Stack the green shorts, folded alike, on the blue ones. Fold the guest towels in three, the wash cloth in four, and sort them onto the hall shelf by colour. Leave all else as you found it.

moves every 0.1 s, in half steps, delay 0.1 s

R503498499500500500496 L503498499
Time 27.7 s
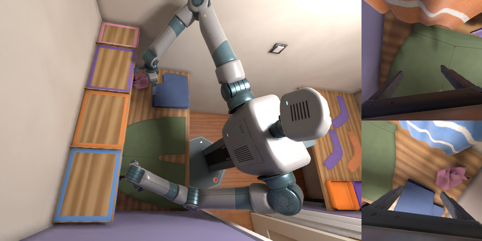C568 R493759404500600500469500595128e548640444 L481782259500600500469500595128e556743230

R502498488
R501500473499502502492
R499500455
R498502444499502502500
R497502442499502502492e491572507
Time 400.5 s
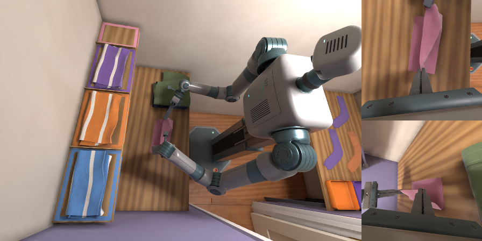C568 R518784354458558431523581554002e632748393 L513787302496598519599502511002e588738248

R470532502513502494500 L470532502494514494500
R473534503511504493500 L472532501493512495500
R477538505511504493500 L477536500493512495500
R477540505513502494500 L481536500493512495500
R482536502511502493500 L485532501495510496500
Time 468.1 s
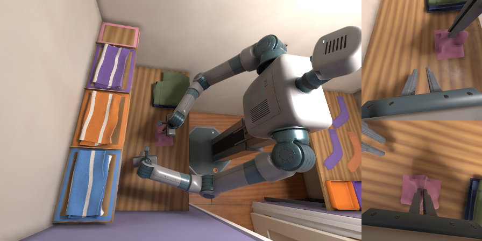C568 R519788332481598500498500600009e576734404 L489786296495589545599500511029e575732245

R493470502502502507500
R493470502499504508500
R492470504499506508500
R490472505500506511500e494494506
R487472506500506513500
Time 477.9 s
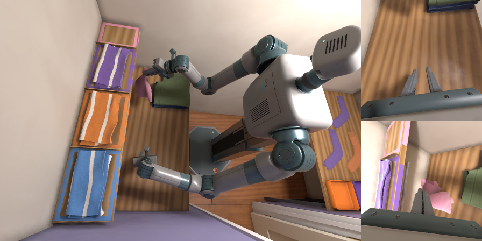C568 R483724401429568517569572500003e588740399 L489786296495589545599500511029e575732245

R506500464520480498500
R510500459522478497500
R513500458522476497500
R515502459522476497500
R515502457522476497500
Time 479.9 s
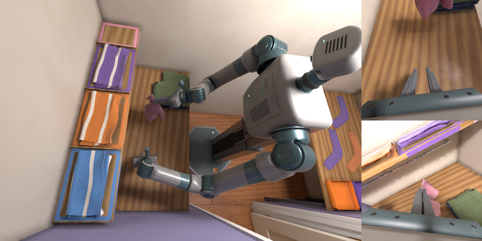C568 R500729360421560511543542580003e593741406 L489786296495589545599500511029e575732245

R549516445522478504500e515506495
R548518447522478504500e514506496
R548518449520480503500e512504496
R547522451521480501500
R548526455520480498500
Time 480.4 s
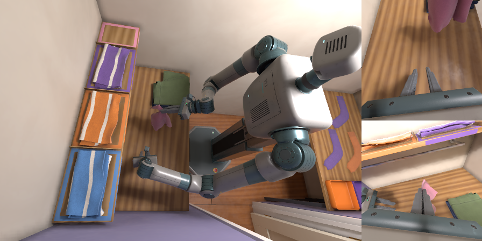C568 R511734346418556508527526593003e597743405 L489786296495589545599500511029e575732245

R546532459519478494500
R546538461518480491500
R544544465519480490500
R542548466517482487500e504500495
R537542473515484488500
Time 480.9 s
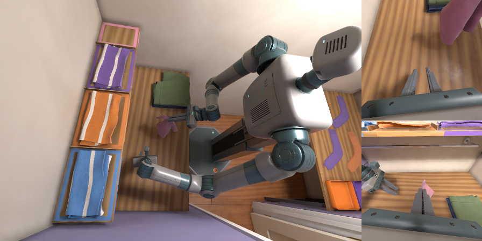C568 R521741337419558504514512598003e601744404 L489786296495589545599500511029e575732245

R528532480512488491500
R515522488507492492500
R499514496503496492500
R486514497501496490500
R479518499503496486500
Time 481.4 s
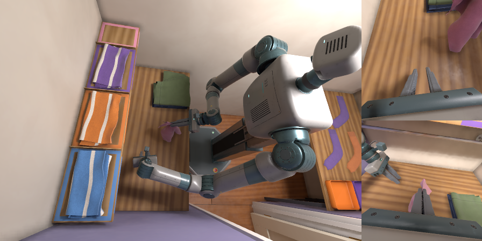C568 R526749332423564502504502600003e601744403 L489786296495589545599500511029e575732245

R477520498503496484500
R477522498502496484500
R479522499502496484500
R478524501501496485500
R478522501501496485500
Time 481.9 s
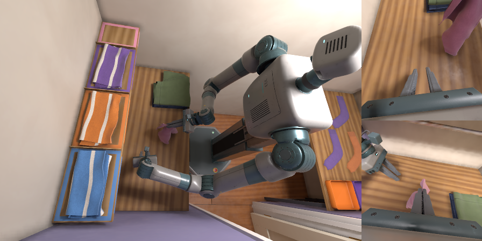C568 R521754332431573501501499600003e596743401 L489786296495589545599500511029e575732245

R478522501501496485500
R480522502501498485500e472490496
R482522502501498485500
R482524502501500485500
R482524502499500485500
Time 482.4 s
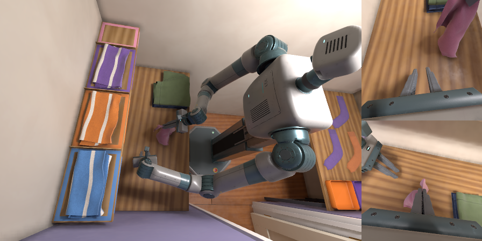C568 R516760332440580501499498600003e591741400 L489786296495589545599500511029e575732245

R482526502498500487500
R482524502498500487500
R482526502500500487500
R485526501500500487500
R487522502500500489500
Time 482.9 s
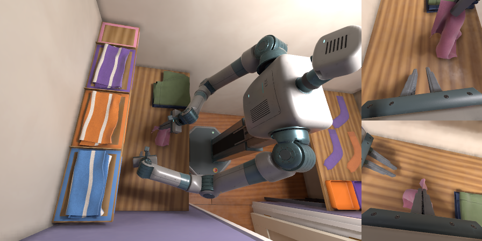C568 R511766332450586500499499600003e587739398 L489786296495589545599500511029e575732245

R491516501499500491500
R496508501
hold
hold
R501498503
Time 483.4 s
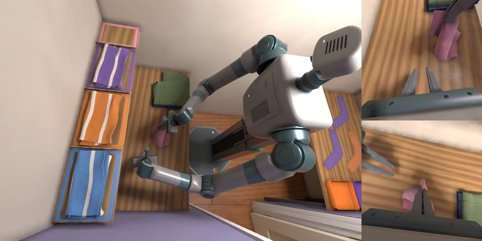C568 R509770331455589500499499600003e585739397 L489786296495589545599500511029e575732245

hold
hold
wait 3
R502504501501500498500
R501512503499500496500
R499520502501500492500
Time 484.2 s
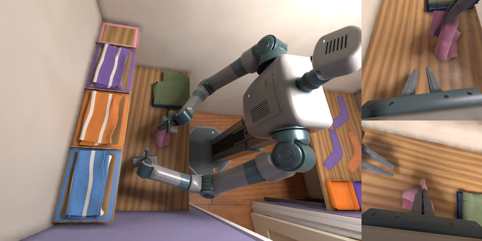C568 R509770332455590501499499600003e585739397 L489786296495589545599500511029e575732245

R499528502500500489500
R497532501500500489500
R498534499500500489500
R500532500500500487500
R502534501500500487500
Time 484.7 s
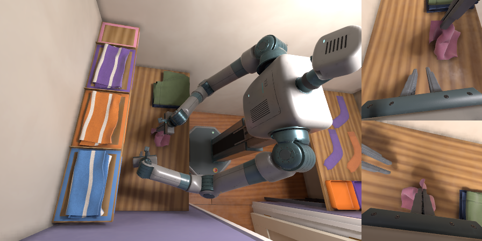C568 R508777332462593501499499600003e584738395 L489786296495589545599500511029e575732245

R504534501500500487500
R506534502500498489500
R508532503500500489500
R508532501500500489500e492498499
R508532501499500491500
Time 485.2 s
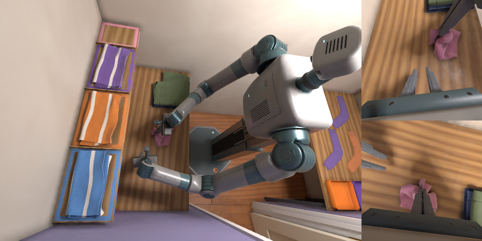C568 R509785332472596501499499600003e583738393 L489786296495589545599500511029e575732245

R506532500499500491500
R506532500499500491500
R506532500500500489500
R509532499500500489500
R509532499499500491500
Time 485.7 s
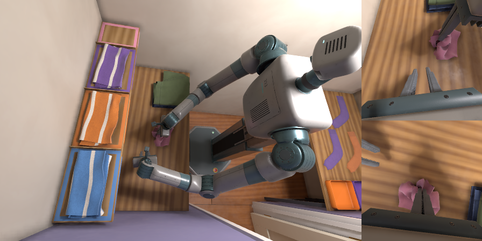C568 R510793331480598500499499600003e582738392 L489786296495589545599500511029e575732245

R508526501500500494500
R508520503499500496500
R506510502
hold
hold
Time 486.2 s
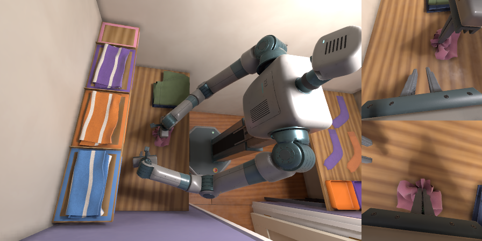C568 R511798331484599500499500600003e582738391 L489786296495589545599500511029e575732245

hold
R501486498499500502500
R499474496501500504500
R498456493500500511500
R500446489499500515500
R501440485501500515500
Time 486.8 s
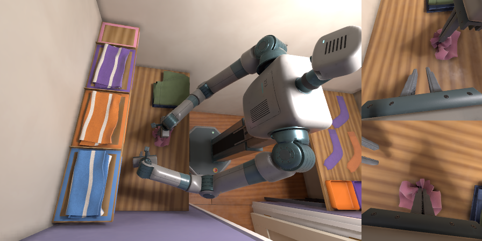C568 R511793330480598500499500600003e583738391 L489786296495589545599500511029e575732245

R500438483501500515500
R498436482500500517500
R495436483500500517500
R498438482500500517500e491494497
R498438480500500517500
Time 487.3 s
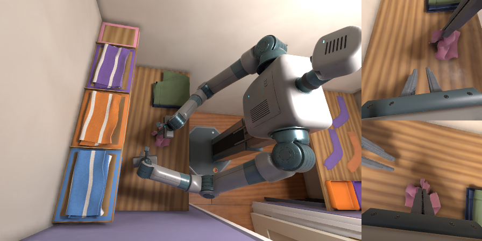C568 R510779326468595500499499600003e583738390 L489786296495589545599500511029e575732245

R497438478500500519500
R497436478499500521500
R496434475500500523500
R497436473500500523500
R495436473500500523500
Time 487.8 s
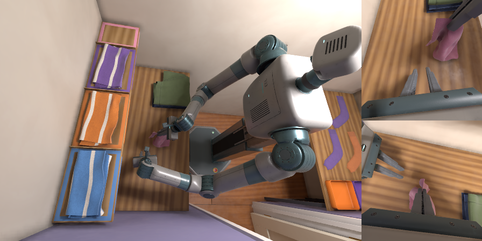C568 R509765321453588500499499600003e582738388 L489786296495589545599500511029e575732245

R497438471500500523500
R496438469501500526500
R497440465501500526500e486492480
R498438463501500526500
R497440465500500525500
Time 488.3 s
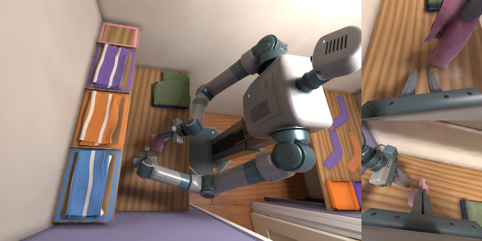C568 R508752313437578501499498600003e581737384 L489786296495589545599500511029e575732245

R497450471499500521500
R498464480499500515500
R500488494500500506500
R502510507501500498500
R502532518500500489500
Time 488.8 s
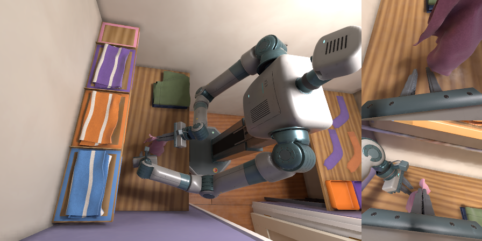C568 R507744308428569501499498600003e579735380 L489786296495589545599500511029e575732245

R504546525500498483500
R503552529500498481500e502504524
R504550531500500481500e502502524
R503548533498500480500e503502522
R504546531498500480500e503504520
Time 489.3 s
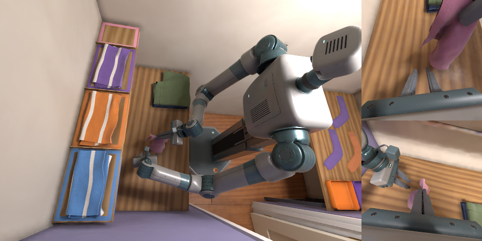C568 R507754314438578501499498600003e580736384 L489786296495589545599500511029e575732245

R506546532498500480500e503504520
R507544534500500483500
R506544536500500483500
R506542536500500483500
R506540536500500483500
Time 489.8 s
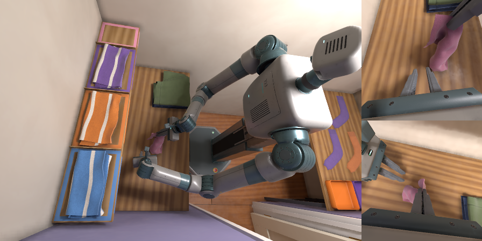C568 R508765321450586500498499600003e582738389 L489786296495589545599500511029e575732245

R508538539500500483500
R508536539500500483500
R507536541499500485500
R509536541500500487500
R508536543500500487500
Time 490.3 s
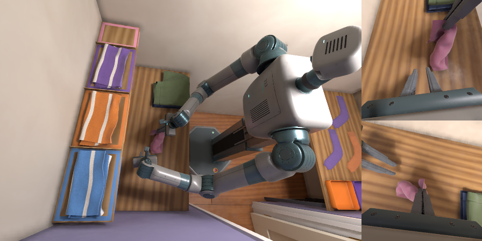C568 R509774329461592500498499600003e583738394 L489786296495589545599500511029e575732245

R509536541500500489500
R508536543500500489500
R509534546500500489500
R507530545500500489500e499496532
R507530545500500489500
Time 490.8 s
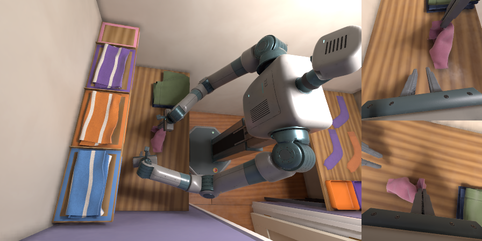C568 R510783339470595500498500600003e585739400 L489786296495589545599500511029e575732245

R507530545500500489500
R507528547500500489500
R507528547499500491500
R509528548501500492500
R511528548501500492500
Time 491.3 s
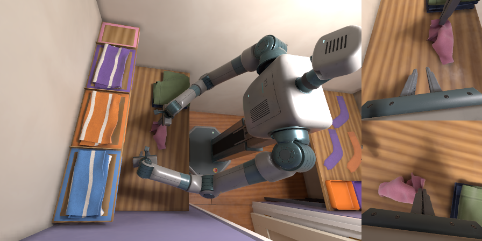C568 R512790349478597499498500600003e587738408 L489786296495589545599500511029e575732245

R511524548501500492500
R511522548499500491500
R511522548
R509522548499500496500
R509518541
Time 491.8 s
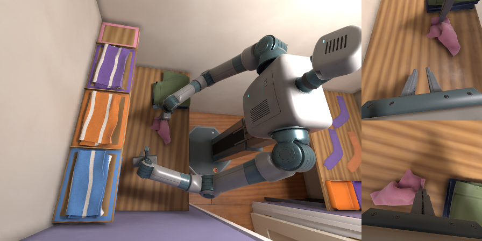C568 R513796360484599499498500600003e589738414 L489786296495589545599500511029e575732245

R508512531501500498500
R507506517
R504502508
hold
hold
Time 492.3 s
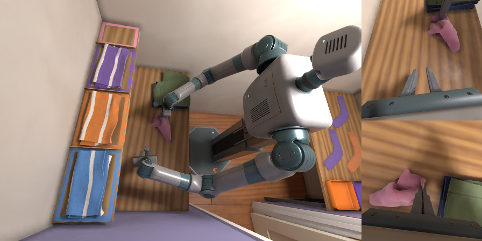C568 R514798365485599500498500600003e591737419 L489786296495589545599500511029e575732245

hold
R502498501
R500496500
R500486494501496503500 L502494501
R498474487501492504500 L504492501502500501505
R495460477501488509500 L504488501502502501500
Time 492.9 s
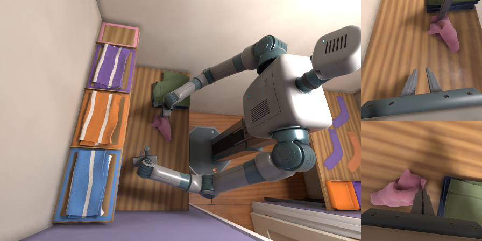C568 R514797365484599500497500600003e591737419 L489785296495589545599500511029e575732245

R495452473502484511500 L506488500502504501500
R495446466504482514500 L508484503502504501500
R495444466504480514500 L508484503504504499500
R495444466504480514500 L508484503
R494444470502480513500e478488507 L506484502504504499500
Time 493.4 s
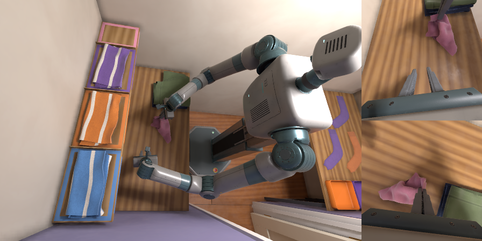C568 R513787359476597499485497599003e589737418 L490783296495588547600500509034e576731244

R494446475502480513500 L508484503
R493448478502480513500 L508484503504504501505e501502504
R495452479502480513500 L509486503
R495454479504480514500 L511486504504504501500
R496456482507478515500 L511486506506504500497
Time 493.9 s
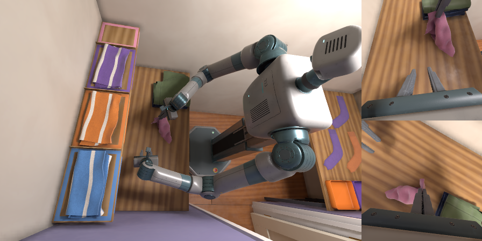C568 R511775353466594496470493595003e585734420 L491780297497587550600500506039e576732244

R494456481512476515500 L511486506509506499500
R493456483514474515500 L510486508509506499500
R493456483514472514500 L510484508509506499500
R495454483514472514500 L509484510511504500500
R495456485514472514500 L511484510511504500503
